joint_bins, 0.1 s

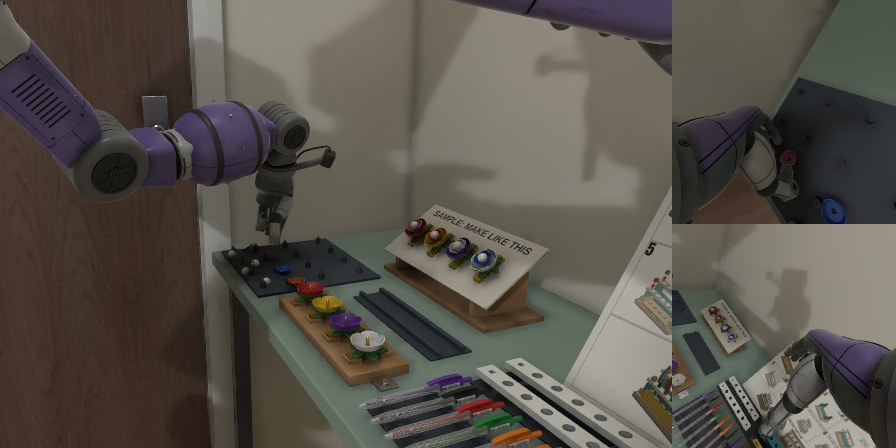R joints 89 44 -38 115 64 -102 35, 493 -163 372, 0 0 -100, 95 30 0, 96, tips 15 -12 123, 21 106 124, 4 106 125, -13 107 122. L joints 51 25 -2 66 1 -92 48, 510 429 19, -27 -16 -95, -44 -85 27, 22, tips 17 -21 106, 17 -72 108, 6 -44 75, -10 -40 66. Torso joints 480. Base. Camera 83 -458 339, 51 82 -27, 85 -53 1

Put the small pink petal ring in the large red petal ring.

128 128 128 128 128 128 128 255 128 128 128 128 128 128 128 128 128 128 128 128 127 128 128 127 128 130 128 57 128 128 128 128 128 128 128 128 128 128 128 128 128 128 128 128
